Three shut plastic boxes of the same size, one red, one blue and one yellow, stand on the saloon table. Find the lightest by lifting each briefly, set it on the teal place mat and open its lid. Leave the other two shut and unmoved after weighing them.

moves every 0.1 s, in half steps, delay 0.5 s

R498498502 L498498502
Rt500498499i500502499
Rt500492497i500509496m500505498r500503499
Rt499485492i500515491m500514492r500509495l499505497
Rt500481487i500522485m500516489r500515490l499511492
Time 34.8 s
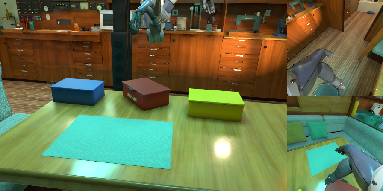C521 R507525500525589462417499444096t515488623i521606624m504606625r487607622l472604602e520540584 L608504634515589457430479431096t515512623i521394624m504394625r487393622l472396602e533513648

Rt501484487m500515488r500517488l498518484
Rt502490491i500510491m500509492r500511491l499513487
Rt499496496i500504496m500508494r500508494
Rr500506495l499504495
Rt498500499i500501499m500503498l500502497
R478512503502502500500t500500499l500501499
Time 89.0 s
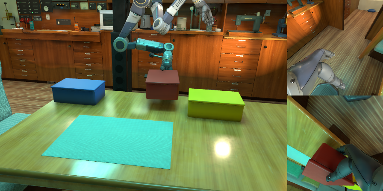C521 R530596555483507402501600507091t515496625i521605624m504598626r487599622l472606601e468557613 L608522634515589457430479431096t515512623i521394624m504394625r487393622l472396602e533532648

R479490404498506500500
R468496407500502498500
R458500411502500498500t500525503
R452502414502498500500
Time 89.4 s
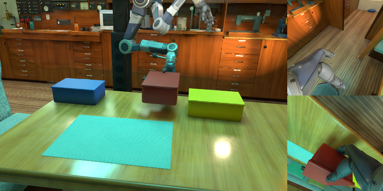C521 R530593536475507404502600507091t514495625i521605624m504598626r487598622l472606601e479561614 L608522634515589457430479431096t515512623i521394624m504394625r487393622l472396602e533532648

R448504416502496500500
R447506418504494499500t500525503
R447506418504494497500
R447506416502494498500
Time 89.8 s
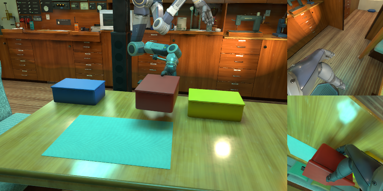C521 R527592515468508406503600508091t514495625i521605625m504598626r487598622l472606601e493564612 L608522634515589457431479431096t515512623i521394624m504394625r487393622l472396602e533532648

R447506416502496500500
R449504420502496500500
R452502424502494498500
R457502433
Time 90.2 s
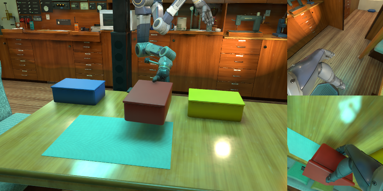C521 R516594495469512406503599512093t514493624i521605625m504598626r488598622l472606601e505565607 L608522634515589457430479431096t515512623i521394624m504394625r487393622l472396602e533532648

R465500446500496498500
R482496470
R495494491
hold
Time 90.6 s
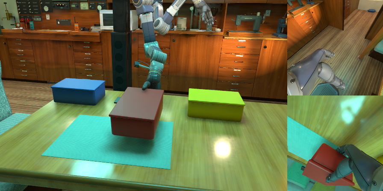C521 R503597475472517405504599516092t514494625i521605625m504598626r488598622l472606601e516562593 L608522634515589457430479431096t515512623i521394624m504394625r487393622l472396602e533532648

hold
hold
hold
R498502500500500500500t501524503m500487500r500492501
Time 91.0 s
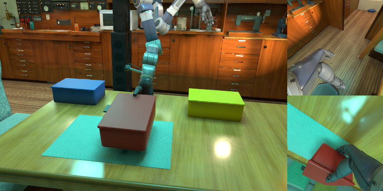C521 R495598463475519405505598519092t514494625i521605625m504598626r488598622l472606601e519558581 L608522634515589457430479431096t515512623i521394624m504394625r487393622l472396602e533532648

R500508500502500500500
R500510500504500499500
R498510498504500499500t500518503i500486503m500491500r500494501
R498506500502500500500t499506501i500495501m500497500r500498500
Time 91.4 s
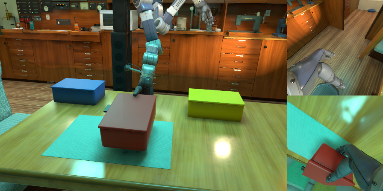C521 R495598463475519405505598518092t514494625i521604625m504598626r488598622l472606601e519558581 L608522634515589457431479431096t515512623i521394624m504394625r487393622l472396602e533532648

Rt499499500i500501500m500501500r500501500l500501499
Rt500498500i500503499m500502500r500502500l500502498
Rt500498499i500504498m500503500r500503500l500504497
Rt500498499i500503498m500503500r500503500l500505497
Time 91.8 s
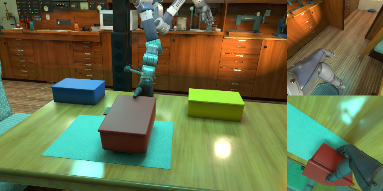C521 R495600462475522406505598521092t515493625i521604625m504597626r487597622l472606601e519557579 L608522634515589457430479431096t515512623i521394624m504394625r487393622l472396602e533532648

Rt500489495i500510494m500515495r500514496l500509493
R498498502t500484492i500518487m500520489r501525487l497515485
Rt500482490i500515489m500523484r501522487
Ri500512490m500510492r501515489l498507492
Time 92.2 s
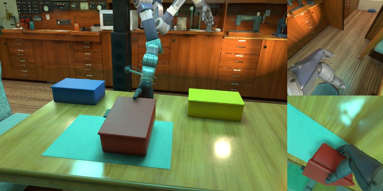C521 R495601462475523406505597523096t515490624i521607624m504600626r487600622l472606600e519557578 L608522634515589457430479431096t515512623i521394624m504394625r487393622l472396602e533532648

Rt499494496i500507494m500507494r500504496l500501499
Rt500498498r500498501l501498502
Ri500502498m501502498
Ri501501500m501500500r500496502
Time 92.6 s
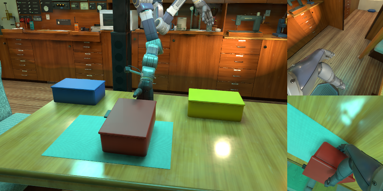C521 R495601462475523406505597522096t515484621i521614620m504610623r487611619l472614595e519557578 L608522634515589457431479431096t515512623i521394624m504394625r487393622l472396602e533532648

Ri501498502r499496502
Ri500496503m501500501r499496502
Ri500496503m500500501r499497502
Ri500497503m500500501r500497502
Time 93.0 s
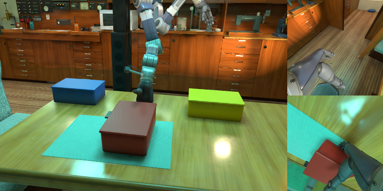C521 R495601462475522406505597522096t515469612i521629607m504628610r488628608l471621589e519557578 L608522634515589457430479431096t515512623i521394624m504394625r487393622l472396602e533532648

R499498506i500498503m500500501r500497502
R499496508i500498502m500499501
R502496512i500498502
R502496514i500498501
R502496516
R502494518r500501500
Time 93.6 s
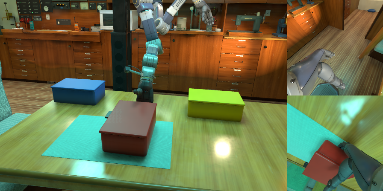C521 R495601462475523406505597522096t515469612i521625610m504626612r487625609l471620589e519557578 L608522634515589457431479431096t515512623i521394624m504394625r487393622l472396602e533532648

R503486524i500501499r500502499
R504474528
R505456536
R508438541
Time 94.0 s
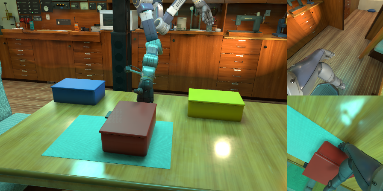C521 R496601464475523406505597522096t515469612i521624613m504625613r487623611l471620589e519558581 L608522634515589457430479431096t515512623i521394624m504394625r487393622l472396602e533532648

R508428543
R505430538
R503454522
R501482508
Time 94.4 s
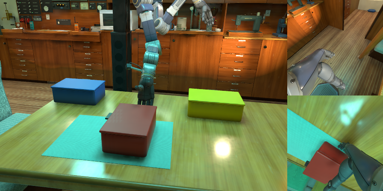C521 R497599468475523406505597522096t515469612i521623613m504625613r487624610l471620589e518560585 L608522634515589457431479431096t515512623i521394624m504394625r487393622l472396602e533532648

hold
hold
hold
Rt513510506i502504498m500502500r500501500
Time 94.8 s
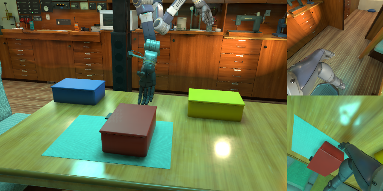C521 R498584477475523406505597522096t515469612i521624612m504625613r487625610l471620589e515562592 L608522634515589457431479431096t515512623i521394624m504394625r487393622l472396602e533532648

Rt538534509i506511493m500509499r499505498l498501499
Rt557567499i510516488m501523493r496510495l493502498
Rt546592477i510517485m502527486r492518489l486503496
Rt518583468i507510489m502517489r492516488l484503494
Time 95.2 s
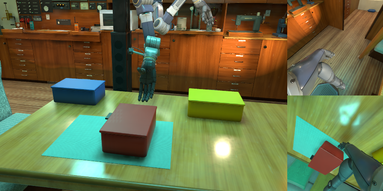C521 R499582478475523406505597522096t515469612i521624612m504625613r487625610l471620589e515562592 L608522634515589457430479431096t515512623i521394624m504394625r487393622l472396602e533532648

Rt498551476i504506493
Rt492524487m500504496r497504495l493501497
Rt493510495
R498498500500502498500t496506497i499496505m500493508r499500500l499498502
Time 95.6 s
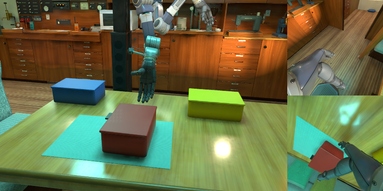C521 R499582478475523406505597522096t554500620i527635605m504637612r486630608l468621588e515562592 L608522634515589457431479431096t515512623i521394624m504394625r487393622l472396602e533532648

R493492495498516484500m500495506r500497503l500497504
R489484489494532471500m500496504
R488480483490544459500i499496505m500495505r501497503l500497503
R485478482490550453500i499495505m500494506r501495505l500498501
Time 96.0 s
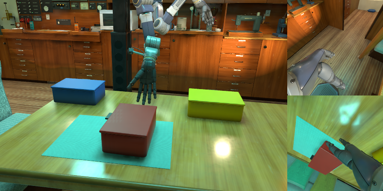C521 R499582478475523406505597522054t573582589i534646593m506655600r478644598l453623584e515562592 L608522634515589457430479431096t515512623i521394624m504394625r487393622l472396602e533532648

R483476480489550451500m500493507r501494506l501498502
R481474480491552451500i500497503m500494505r501494506l501496504
R481476480491552451500i500495505m500494505r501494505l502495506e536468451
R481478480489552451500i500495505m500494505r501494505l501495505
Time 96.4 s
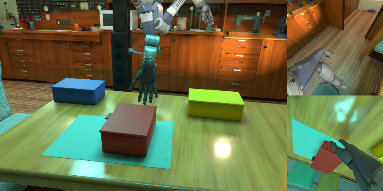C521 R497581477467524409518596519044t569588586i534642598m506651604r477643599l451621586e517561589 L608522634515589457430479431096t515512623i521394624m504394625r487393622l472396602e533532648

R481482480491552451500m500492506r501494504l501496503
R479482479491552451500i499497502m500491506r501491506l501497502
R479486479491552451500i499497502m500490505r501490507l501496503
R479488479492552453500i499497502m500489505r501488507l502493505
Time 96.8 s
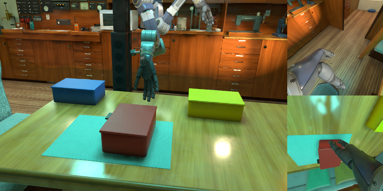C521 R493577472445535424555583498037t569588586i533637603m506644612r478637605l452618589e524556580 L608522634515589457430479431096t515512623i521394624m504394625r487393622l472396602e533532648

R477490479494554452500i499493504m500488505r501488506l502492505e512456454
R477492479493552450500i499492505m500487505r501490504l502491505e510454454
R475494481491552451500i499490506m500486505r501489504l502491504
R473496481491552451500i499489506m500486504r502489503l502491504
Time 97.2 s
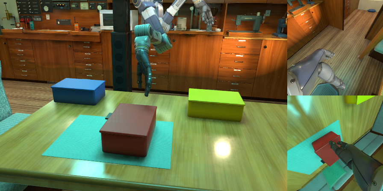C521 R489574469435551443574561470031t569588586i533633608m506636618r479630611l454612594e529549570 L608522634515589457430479431096t515512623i521394624m504394625r487393622l472396602e533532648

R473498481491552451500i499490505m500487503r502488503l503491503
R473500481493552448500i499490503m500487502r502488502l503490503
R473504481493552448500i499490503m500487501r501488502l503490502
R474506483491552451500i498490502m500488500r501488501l502490502e486466468
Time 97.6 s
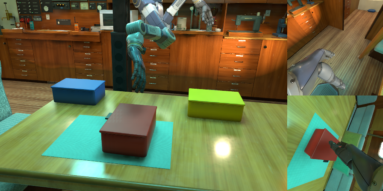C521 R484573464441574468570527434019t569588586i531625613m506619625r481614620l456603600e532540560 L608522634515589457430479431096t515512623i521394624m504394625r487393622l472396602e533532648

R474508483491552451500i498488503m500488500r501488500l502490501
R472510486493552450500i498489502m500487499r501489499l502490501
R472514486493552450500i499488501m500487499r501488499l503490500
R472518486491550449500i499489500m500488498r502488499l503491499
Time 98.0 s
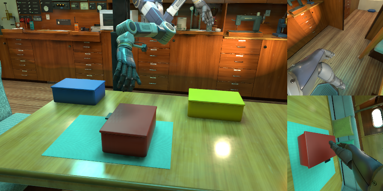C521 R480573460464592483543501410004t569588586i530612619m506602630r483599623l460591605e530532552 L608522634515589457430479431096t515512623i521394624m504394625r487393622l472396602e533532648

R472524486491550449500i499489500m500488497r502488498l503491499e474482483
R472528488491552451500i498488500m500489497r501489497l503491498e471482480
R474532487491550451500i498488499m500489496r501490497l503491498
R474534489491550449500i498489498m500492497r501490496l502491497
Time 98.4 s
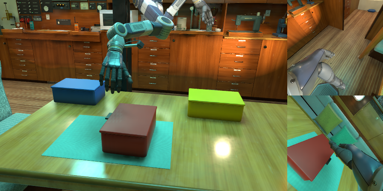C521 R475576456495599487502487401000t569588586i527597622m506586630r485584624l463578607e526525545 L608522634515589457430479431096t515512623i521394624m504394625r487393622l472396602e533532648

R474536489491550449500i499490497r501492497l502491497
R476536489491550451500i499490497l502492497
R479532493492544457500i499489497l501495498
R483526494493536465500i500499500l500499500
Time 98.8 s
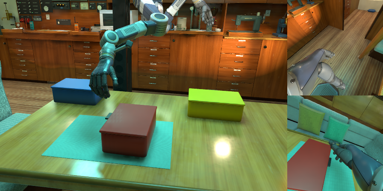C521 R471580452522595478464487407000t569588586i526585623m505572627r487570622l465567606e520521541 L608522634515589457430479431096t515512623i521394624m504394625r487393622l472396602e533532648

R490514497497522478500t499501500i500499500m500499500l500499500
Rt498501500i500499499r500499499
Rl500499499
Rm500499499
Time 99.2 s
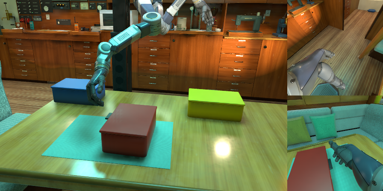C521 R467588448545580460430503428000t569588586i524571620m505562624r488559618l469556602e512521539 L608522634515589457430479431096t515512623i521394624m504394625r487393622l472396602e533532648

Rt498501499i499498500
Rt498502499
Rt497502499
Rt497502499
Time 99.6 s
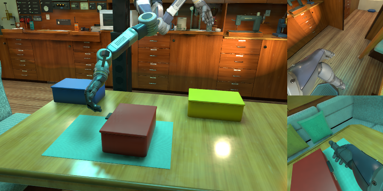C521 R464592446551567446419518445000t569588586i524565619m505562624r488558618l470552602e509521539 L608522634515589457430479431096t515512623i521394624m504394625r487393622l472396602e533532648

Rt498501500
hold
Rt501499500m500501500
hold
Rt502499500
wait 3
Rt500499501
hold
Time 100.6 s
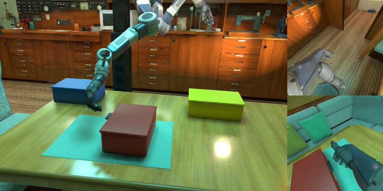C521 R464592446551567446419518445000t564591585i523561618m505561623r488557617l470552601e509521539 L608522634515589457430479431096t515512623i521394624m504394625r487393622l472396602e533532648

hold
Rt501500500
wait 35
R506532501e482512504
R512562500e467528510
R518568500e466532515
R522554499
R526536499
R526512499
R516464500
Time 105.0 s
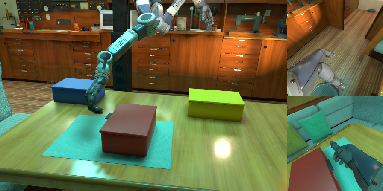C521 R465597446551567447419518445000t566590586i523561618m505561623r488557617l470552601e508522539 L608522634515589457431479431096t515512623i521394624m504394625r487393622l472396602e533532648

R504424501
R500438502
R499476504
hold
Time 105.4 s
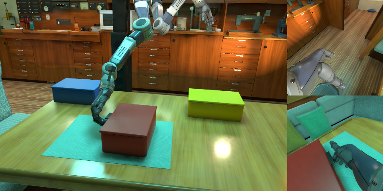C521 R470608445551567447419518445000t566590586i523561618m505561623r488557617l470552601e502528542 L608522634515589457430479431096t515512623i521394624m504394625r487393622l472396602e533532648

hold
R498498502
hold
hold
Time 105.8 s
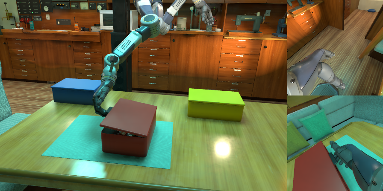C521 R472598445551567446418518445000t566590586i522562618m505561623r488557617l470552601e511524540 L608522634515589457431479431096t515512623i521394624m504394625r487393622l472396602e533532648

hold
hold
hold
hold
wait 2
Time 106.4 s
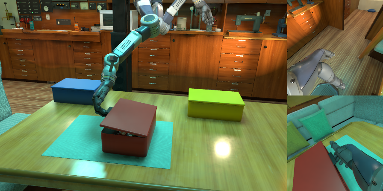C521 R472598445551567446419518445000t566590586i522562618m505561623r488557617l470552601e511524540 L608522634515589457431479431096t515512623i521394624m504394625r487393622l472396602e533532648

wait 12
R514472500494500501500
R532444496490500501500e548478500
R544426494488500502500e561468500
R546420494488500502500
R554420493486500500500
R561424490484500500500
R571432487486500502500
R577442486486500502500e556482523
